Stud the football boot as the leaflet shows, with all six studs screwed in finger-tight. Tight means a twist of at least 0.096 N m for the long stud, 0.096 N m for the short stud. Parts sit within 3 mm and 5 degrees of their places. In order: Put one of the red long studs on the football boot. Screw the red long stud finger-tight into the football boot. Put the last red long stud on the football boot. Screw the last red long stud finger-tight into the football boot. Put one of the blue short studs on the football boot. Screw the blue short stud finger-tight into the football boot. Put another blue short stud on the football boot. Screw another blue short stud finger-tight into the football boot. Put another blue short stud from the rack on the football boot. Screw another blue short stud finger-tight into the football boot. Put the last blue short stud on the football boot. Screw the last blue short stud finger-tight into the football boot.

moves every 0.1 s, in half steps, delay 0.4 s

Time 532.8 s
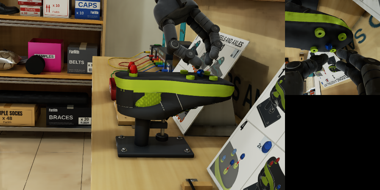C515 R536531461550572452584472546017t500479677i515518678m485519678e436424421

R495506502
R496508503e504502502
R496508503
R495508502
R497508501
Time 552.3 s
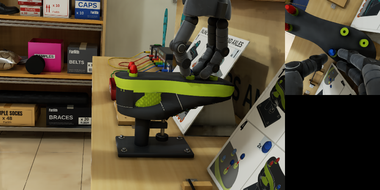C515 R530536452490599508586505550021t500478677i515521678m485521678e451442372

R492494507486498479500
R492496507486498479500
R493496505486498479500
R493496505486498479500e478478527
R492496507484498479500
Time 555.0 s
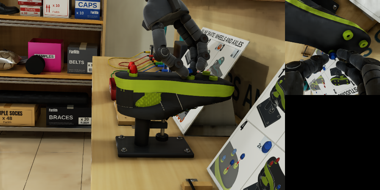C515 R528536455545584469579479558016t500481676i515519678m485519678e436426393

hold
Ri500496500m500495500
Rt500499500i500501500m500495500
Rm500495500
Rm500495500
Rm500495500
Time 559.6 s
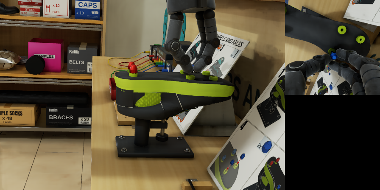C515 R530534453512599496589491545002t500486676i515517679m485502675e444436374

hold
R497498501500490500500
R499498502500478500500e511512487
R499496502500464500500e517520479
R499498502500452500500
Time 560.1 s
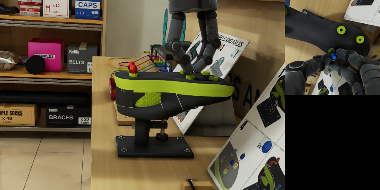C515 R530534453511599498590491544002t500486676i515517679m485502675e445438372

R502498501500436500500
R501496503498426499500e514520476
R501496503498420499500
R503500504500418500500
R502498505500418500500e513516484
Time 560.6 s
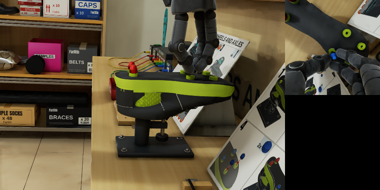C515 R530534453511599501572491568002t500486676i515517679m485502675e446440369

R499496506498420499500e518518487
R500498504498420499500
R500498504498418499500
R499496506500418500500e513508504
R497496505500420500500
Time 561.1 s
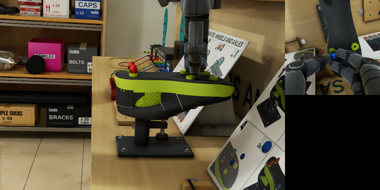C515 R531534453508599508508492599002t500486676i515517679m485502675e448443364

R498498504498420499500
R497496505498418499500
R496496507498418499500
R497498505498418499500e503486535
R496498504498418499500e506490532
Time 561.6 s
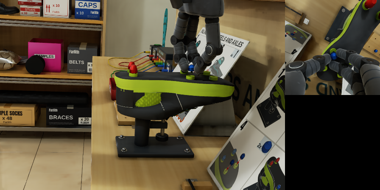C515 R531534454501599511439492578002t500486676i515517679m485502675e451445365

R495498506497420501500
R496498504496420498500
R493496505496418498500e502488537
R494496504498418499500t500506498i500488495
R496498503497418501500e506494532
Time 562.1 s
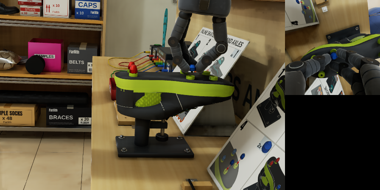C515 R531534455494600507401493515002t500486676i515517679m485502675e450440373

R495498502496420500500e505492531
R494498504496418500500
R492498503497418501500e496490527
R492496503497418501500e496494518
R494498499498420499500
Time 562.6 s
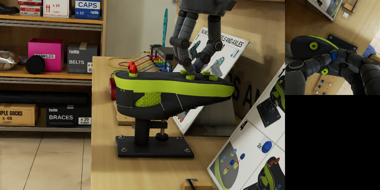C515 R530534455492600500417493444002t500485676i515517678m485502675e449436383

R494498499496420498500e496494509
R494498499496418500500
R496498500496420500500e497498501
R496496500497430501500e504506488
R496496498497444501500
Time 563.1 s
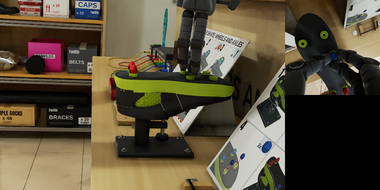C515 R529534455495600492477491403002t500485676i515516678m485502675e446433389

R498498499498458499500
R496496503498472499500
R496498500500486500500
hold
R500498500500498500500
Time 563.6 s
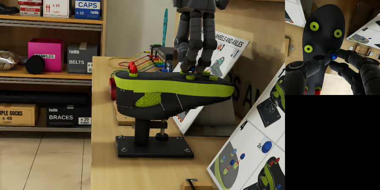C515 R529534454501599488538489408002t500485676i515516678m485502675e445432389

hold
hold
R496498503
hold
R496498503502500501500
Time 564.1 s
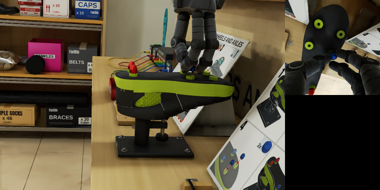C515 R529534454502599488547488413002t500485676i515516678m485502675e443431389

R495498502501500503500
R496500500501500503500
R496500500501500503500
R496500500501500503500
R495498502501500503500
R496498503
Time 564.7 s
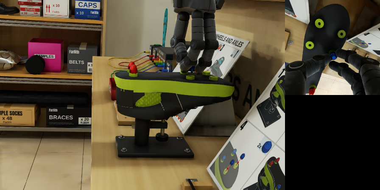C515 R528534454501599489548489413002t500485676i515516678m485502675e443431388

hold
hold
hold
hold
R498498504
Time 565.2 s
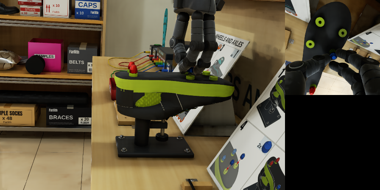C515 R528535454499599490548491413002t500485676i515516678m485502675e444432388

hold
R499500502
hold
R497500501
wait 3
R497500501
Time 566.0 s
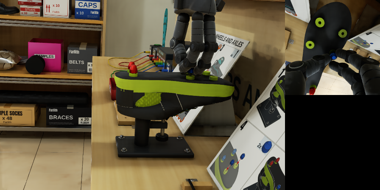C515 R528535454499599490548491413002t500485676i515516678m485502675e444432388

hold
hold
R498498504
hold
R497500501
hold
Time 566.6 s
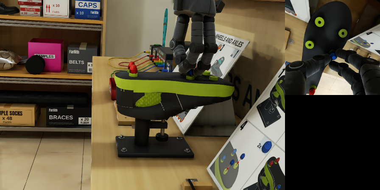C515 R528536454499599490548491413002t500485676i515516678m485502675e445432388

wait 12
R498496504500506500500
R498498504500512500500
R498498504500518500500
R498498504500524500500
R498498504500530500500
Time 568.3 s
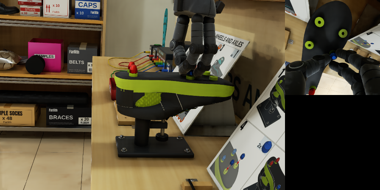C515 R528536454499599490547491412002t500485676i515517678m485502675e445432387

R498498504500536500500
R498498504500540500500
R498498504500540500500
R500496504500540500500
R500496504500540500500
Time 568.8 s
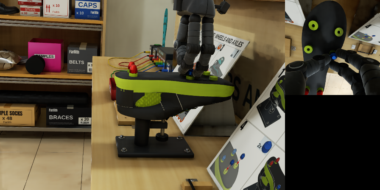C515 R528536454497599490528492404002t500485676i515517678m485502675e447434387

R500496504500540500500
R500496504500540500500
R500496504500540500500e506504501
R500496504498540499500e491492509
R498496504498538499500
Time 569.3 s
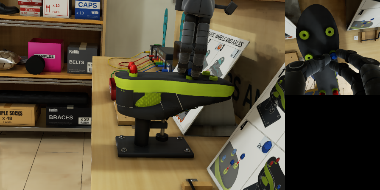C515 R528536455494599492491492401002t500485676i515516678m485502675e451437385

R501496503500538500500e508508493
R501496503500540500500
R501496503501540498500
R501496503501540498500
R499496502500540500500e504504493
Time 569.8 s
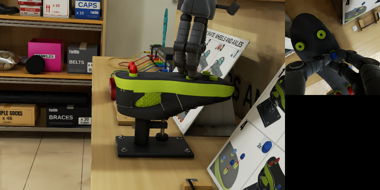C515 R529536455491599494456491410002t500485676i515517678m485502675e452437385

R499496502500540500500e492494503
R499496502500540500500
R499496502500540500500
R501498503500538500500
R499498502500538500500
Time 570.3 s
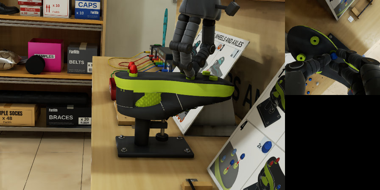C515 R529536455490599498427492432002t500485677i515517678m485502675e454440381

R499498502500540500500
R500498500500540500500e510514480
R500498500498540499500e498500490
R500498500498540499500e489494495
R498496499500540500500
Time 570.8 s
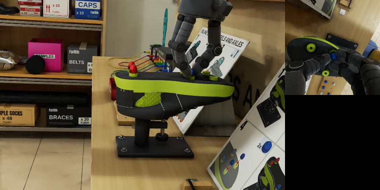C515 R530536456490599502408492463002t500485677i515517678m485502675e455442378

R498496499500540500500
R500498500500540500500
R498498499500540500500
R498498499500538500500e507514481
R498498499500538500500
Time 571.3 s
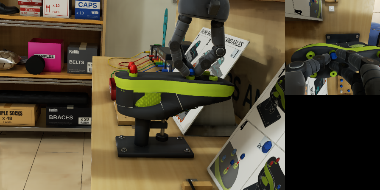C515 R530536455492600505400492499002t500485677i515516678m485502675e455443374

R498496499500540500500
R498498499500540500500
R498498499500540500500e496500491
R498496499500540500500e484488496
R497496501498540499500
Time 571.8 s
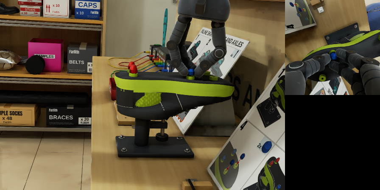C515 R530536455494600508406492534002t500485677i515516678m485502675e456447369

R498498499500540500500
R498498499500538500500
R498498499500538500500e504512487
R497498501500540500500
R496498500500540500500
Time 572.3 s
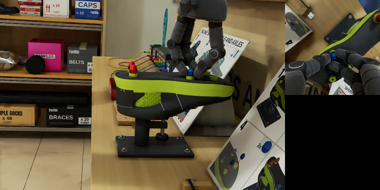C515 R531536455497600509425492566002t500485677i515516678m485502675e455447366

R496498498500540500500
R496496500498540499500e503506490
R496496500500540500500e489492499
R496496500500540500500e482484504
R496496500500538500500
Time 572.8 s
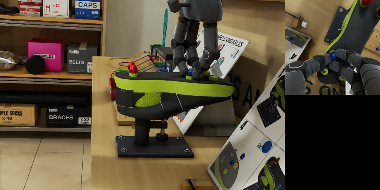C515 R531536454501600510454492588002t500485677i515516678m485502675e456450362

R496496500500538500500
R496496500500540500500e504506493
R496498500500540500500
R495498502500540500500
R496498500500540500500
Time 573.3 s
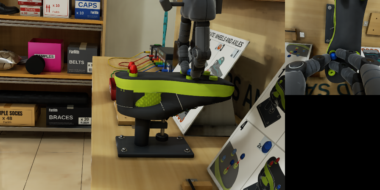C515 R531536454504600509488492599002t500485677i515516678m485502675e454448362

R496498500498538499500e492492507
R495496502498534499500e481478515
R495496502500528500500
R497498501500520500500e499496502
R497498501500512500500
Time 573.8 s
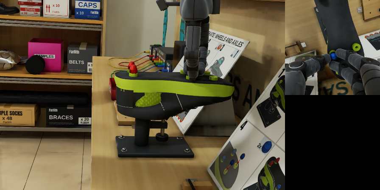C515 R530536453507600507525492596002t500485677i515516678m485502675e455450361

R496498503500506500500
hold
hold
Rt500505498i500492497
Rt500502499i500497499
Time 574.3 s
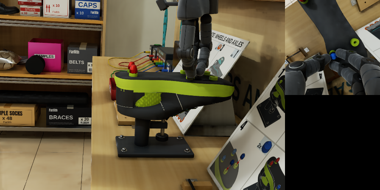C515 R530536453508600504544492590002t500485677i515516678m485502675e452446363

R496498503499500502500t500499500i500501500m500501500
R496498504498500504500t500498500i500502500m500503500
R495498506496500504500t500497500i500503500m500504500
R495496506495500506500t500496500i500504500m500505501
R496496504496500507500t500495500i500503500m500512502
R494498504496500507500i500501500m500516503
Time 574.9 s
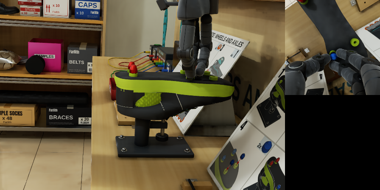C515 R530536453507600504544493589004t500484677i515518678m485503675e452446363

R494498504497500505500t500499500i500499500m500517503
R496498504496500504500m500508502
Rm500502501
Rm500498500
hold
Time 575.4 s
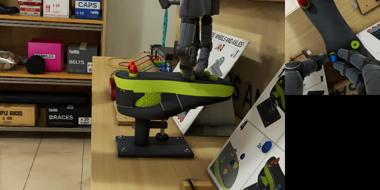C515 R529536454502600501544498590019t500478677i515521678m485516677e454445369

R497496501
Rt500501500
Rt500504499i500497499m500497499
R497498501500498500500t500502500i500498500m500498500
R497498501500488500500t500503499i500497499m500497499
R499498502500474500500t500499500i500499500m500499500
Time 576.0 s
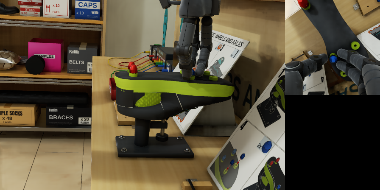C515 R529536454500600500544500590019t500478677i515520678m485520678e454444371

R499498502500454500500t500499500e493492505
R500496500500438500500i500501501
R499496502500420500500e484486510
R499498502500408500500
R501496503500402500500e481482515
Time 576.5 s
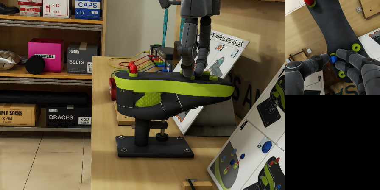C515 R529536454500600500532500595014t500481676i515518678m485518678e454444371

R501496503500400500500
R499496502500398500500e479478521
R501496503500396500500
R498496504500396500500e476478522
R498498504501396498500
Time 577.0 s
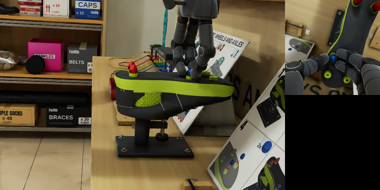C515 R529536453500600500455500590015t500480676i515519678m485518678e449439375

R499496502501396498500e476480522
R498498504500394500500
R497498505500396500500e474478530
R496498504500396500500
R496496503500398500500
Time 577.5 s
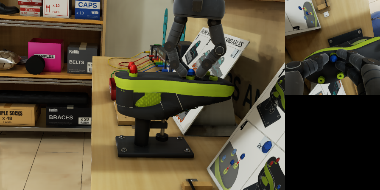C515 R530536454500600500401500515015t500480676i515519678m485518678e443433381

R496496503501400498500e493494505
R496498503501400498500e503502495
R496498503502400501500e505504494
R496498504500400500500e504504500
R496496504500400500500e504502497
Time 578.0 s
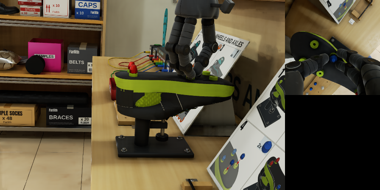C515 R530536454499600499430499429015t500480676i515519678m485518678e435427389

R495496502500406500500e510508489
R496496500500418500500e523518476
R498498499500438500500e530524470
R499498502500456500500e529522477
R498498504500472500500e522514487
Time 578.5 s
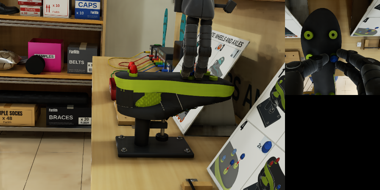C515 R530536455500600500514500401015t500480676i515519678m485518678e435427389

hold
hold
hold
R498498499500500500500
hold
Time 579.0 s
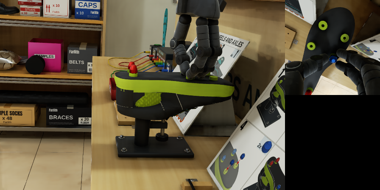C515 R530536455500600500556500417015t500480676i515519678m485518678e440431383

hold
R496496503t500505500i500494499m500496500e512508495
R495496502500502500500e518514487
R497498501500512500500i500494500m500496500e524520483
R497498501500526500500t500499500i500496500m500496500e515512492
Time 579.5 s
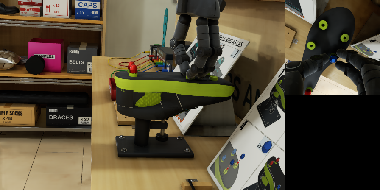C515 R529536455500600500556500417015t500480676i515519678m485518678e440431383

R499498502498544499500t500499500i500501500m500496500
R498498504498562499500m500496500
R499498502500580500500m500499500
R500498500500594500500t500504499i500496499m500498499
R500498500500600500500t500507497i500493498m500496498e528522485
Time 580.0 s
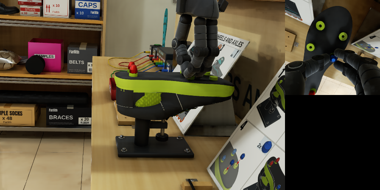C515 R529536455500600500544500410008t500482677i515513678m485513678e443434380

R499498502500602500500t500508497i500493498m500496498
R500498500500604500500m500496498
R500498500500604500500e527524487
R500498500500602500500
R498498499498602499500
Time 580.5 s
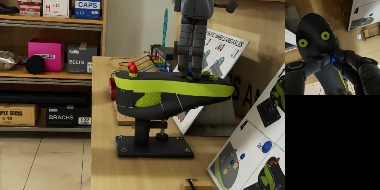C515 R530536454500600500467500406006t500483676i515512677m485511678e448438376

R499498497500602500500e523522489
R498498499500602500500
R496498498500600500500
R496498498499598502500e520518492
R496498498499598502500
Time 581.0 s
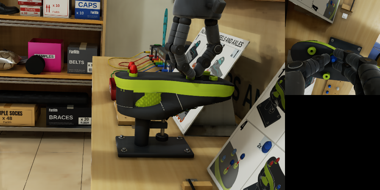C515 R530536454500600500404500471005t500484676i515511677m485511677e454444371

R494498499498598499500e514514494
R494498499498596499500e504506497
R494498499500590500500
R493498501500588500500e495496502
R495498502500588500500e490488506
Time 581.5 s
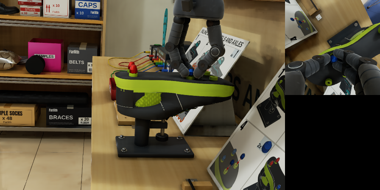C515 R530536453500600500419500558004t500484676i515511677m485511677e459449369

R493498501500590500500
R495498502500590500500e512512495
R495498502500588500500e504502502
R494498504500588500500e492490507
R494498504500590500500
